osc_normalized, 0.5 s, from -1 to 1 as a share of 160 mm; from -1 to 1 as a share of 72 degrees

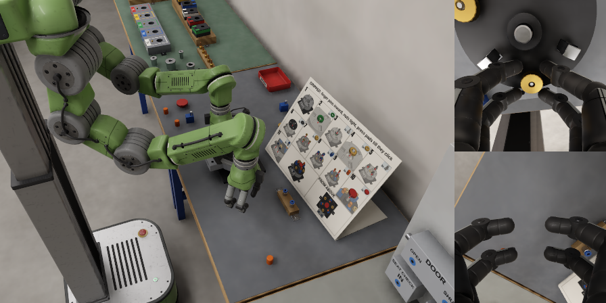R 425 -399 123, 0 0 -100, 76 65 0, 29, tips 18 -23 130, 18 23 131, -18 23 131, -18 -23 130. L 450 -149 99, 0 0 -100, -18 -98 0, 18, tips 19 17 146, 18 -16 146, -18 -17 146, -18 18 146. Base. Camera 134 -1057 1012, 25 67 -70, 94 -35 -1

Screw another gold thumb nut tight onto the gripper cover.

[0.000, 0.000, 0.000, 0.000, 0.000, 0.000, 0.54, 0.000, 0.000, 0.000, 0.000, 0.000, 0.000, 0.000, 0.000, 0.000, 0.000, 0.000, 0.000, -0.007, -0.001, -0.003, 0.000, 0.002, 0.767, 0.72, 0.000, 0.000, 0.000, 0.000, 0.000, 0.000, 0.000, 0.008, 0.001, 0.000, -0.008, -0.002, 0.000, 0.000, 0.000]
